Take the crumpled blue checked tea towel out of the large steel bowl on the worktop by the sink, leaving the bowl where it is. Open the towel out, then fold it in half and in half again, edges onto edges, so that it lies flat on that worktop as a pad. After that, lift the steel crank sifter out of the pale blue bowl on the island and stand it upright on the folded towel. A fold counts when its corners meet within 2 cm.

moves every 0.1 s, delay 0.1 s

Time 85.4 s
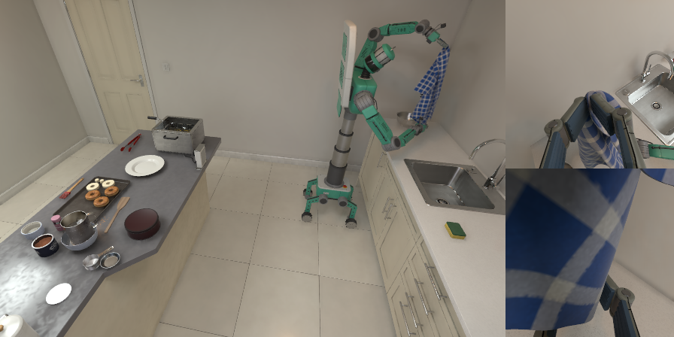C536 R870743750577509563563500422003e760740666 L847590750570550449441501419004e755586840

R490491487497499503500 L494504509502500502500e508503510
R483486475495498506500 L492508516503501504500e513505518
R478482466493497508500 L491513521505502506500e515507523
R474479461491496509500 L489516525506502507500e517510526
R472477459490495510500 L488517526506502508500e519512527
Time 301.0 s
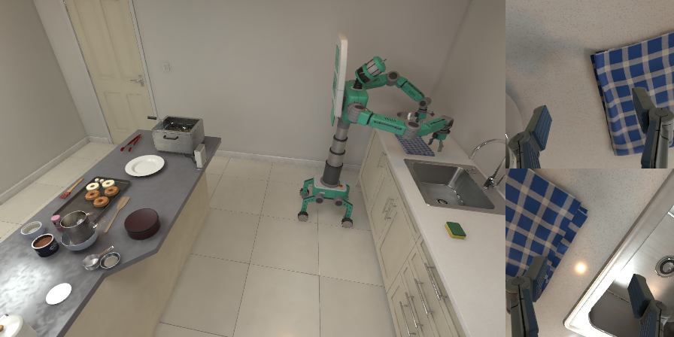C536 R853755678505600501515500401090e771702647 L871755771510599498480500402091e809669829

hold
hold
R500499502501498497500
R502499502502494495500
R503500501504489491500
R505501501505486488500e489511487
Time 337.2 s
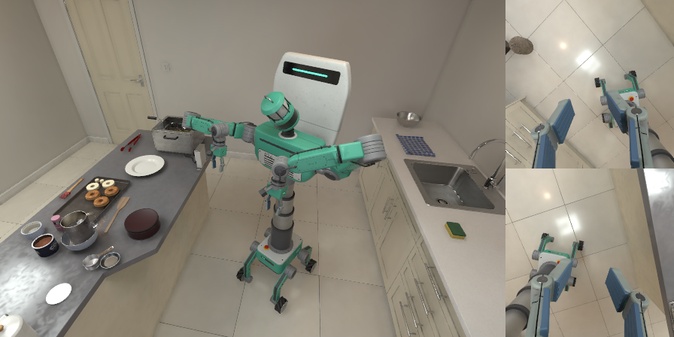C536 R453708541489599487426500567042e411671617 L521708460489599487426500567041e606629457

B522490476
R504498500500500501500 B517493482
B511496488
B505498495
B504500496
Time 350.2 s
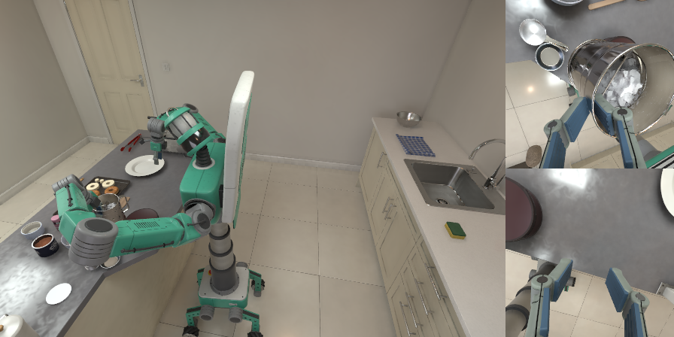C536 R375707557483598501504500600042e406671637 L351702446502594534504466594006e415645367

B442473564
B439471568
B437470571
B435469573
B434468574
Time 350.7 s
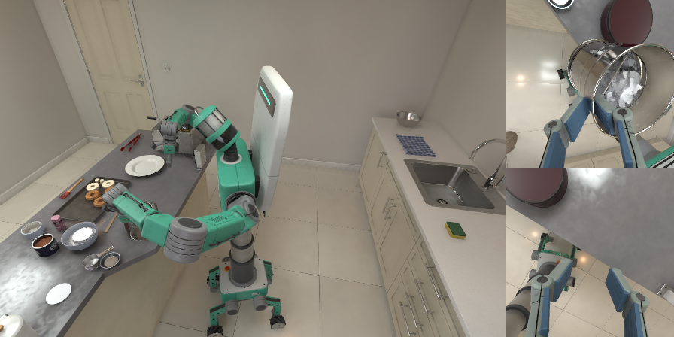C536 R395707548483598497479499598042e405671634 L398702435493594534481465592006e481645375

B433468575
B434468574
B436469572
B438470570
B441473566
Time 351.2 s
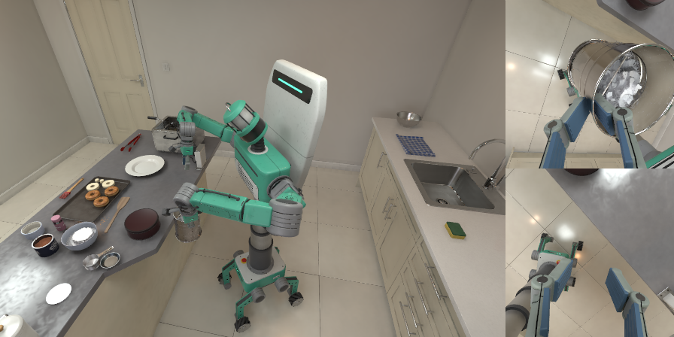C536 R418707545484598492454499589042e405671630 L452702437484594531457466584006e547645400

B445474562
B450477556
B454479551
B460482544
B467485537
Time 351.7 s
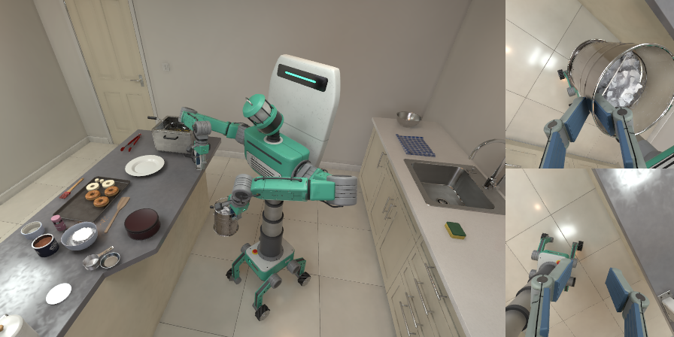C536 R436707547486598489436500577042e406671627 L492702448478594527441466573006e591645430

B474489529
B480492521
B488495513
B495498506
B496502505
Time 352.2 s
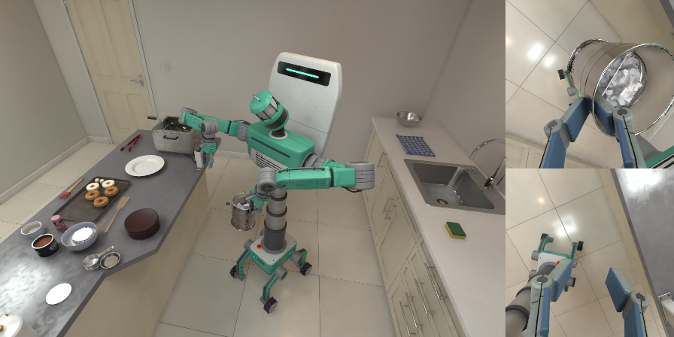C536 R443707550487598488430500572042e406671626 L507702456476594524435466568006e605645443

B492505511
B486508520
B481510528
B475513535
B469516543
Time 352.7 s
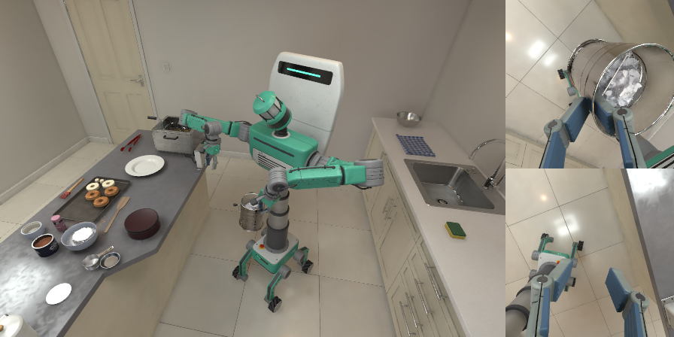C536 R452708544488598487426500567042e412671616 L522702455475594523430466563006e624645450

B463518550
B458519557
B454521563
B450523568
B446525573
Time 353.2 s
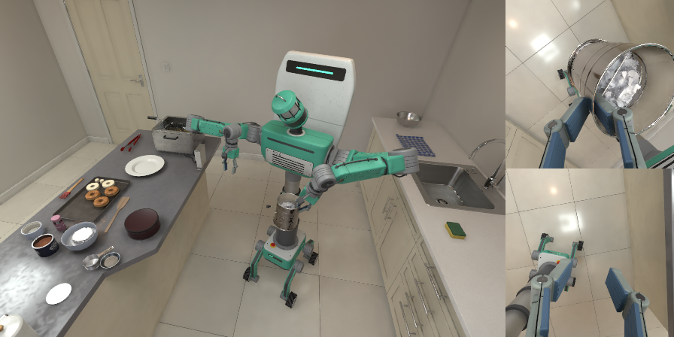C536 R482708534491598485414500550042e429671596 L568702460471594517419466548006e672645479

B443526578
B441527581
B439528583
B438528585
B437528586
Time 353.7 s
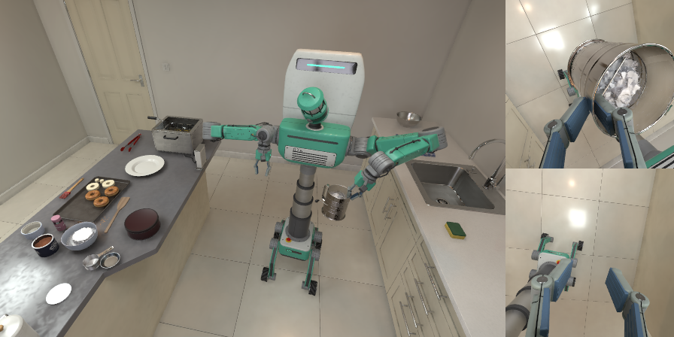C536 R528707530495598483403499523042e459671574 L632702484467594508409465522006e726645533

B437528586
B437528585
B438527584
B440527582
B442526579
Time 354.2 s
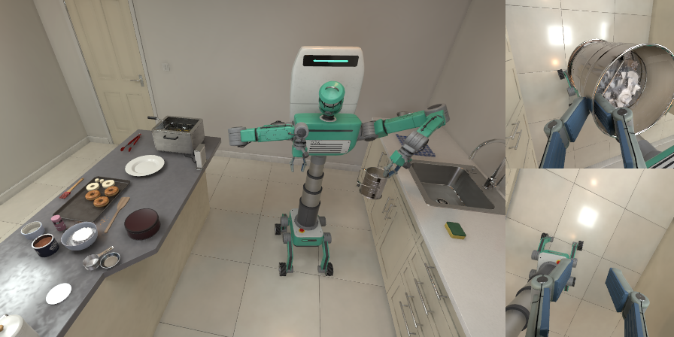C536 R575707541501598483400499492042e495671561 L688702529466594498406465493006e762645604

B445525575
B449524571
B453523565
B457520559
B461518553
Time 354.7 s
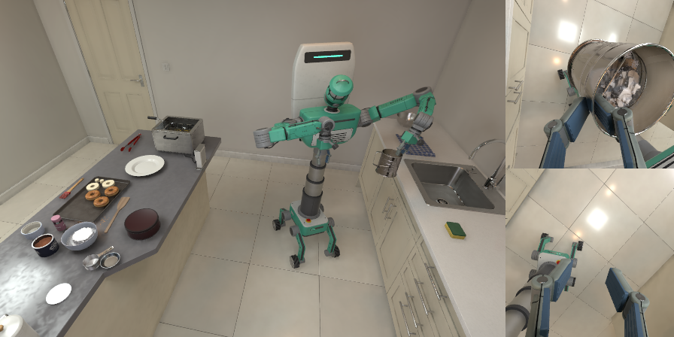C536 R611707561505598483406499467042e527671560 L722702579467594489411465469006e774645667

B466516547
B472514539
B478511532
B483509524
B489506515
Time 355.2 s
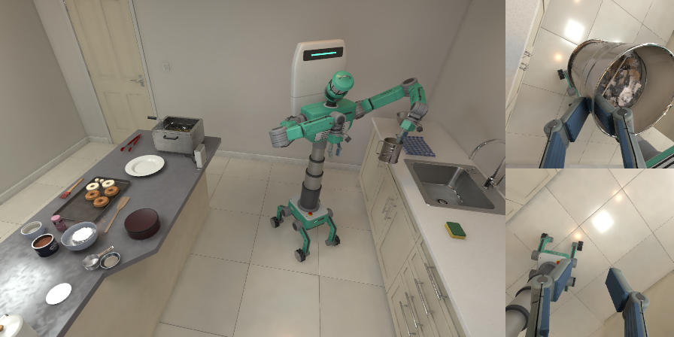C536 R628707576508598484412499453042e544671562 L736702610470594484417466456006e774645702

B495503507
B500502506
B504506512
B508512523
B511518534
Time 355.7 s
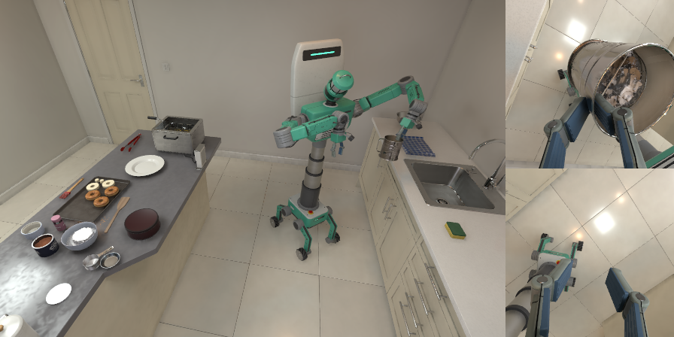C536 R633708577509598485414500449042e553671559 L739702616471594483419466453006e776645710

B513523545
B515528554
B518531562
B520534569
B520537574
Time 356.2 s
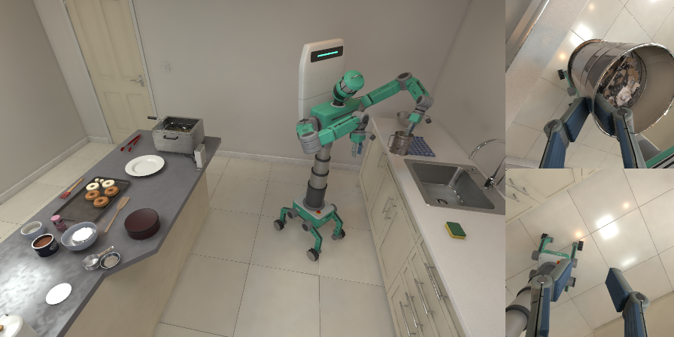C536 R670707580511598487425500434042e599670546 L767702639474594477429466438006e786646741

B521539578
B522541581
B522541582
B522541582
B521540579
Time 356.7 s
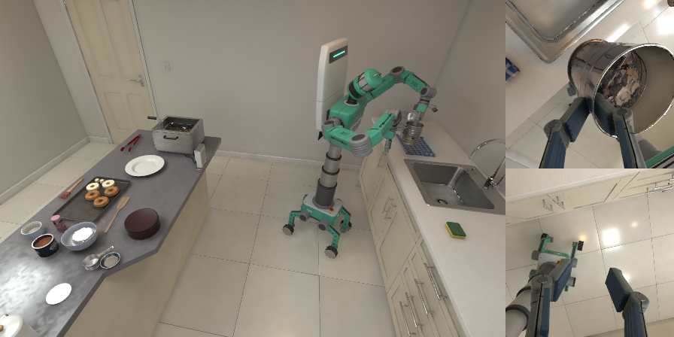C536 R723708597515598491447500415042e664671544 L799702681482594471450466421006e787645784

B520538576
B519535570
B518531563
B515528555
B513523546
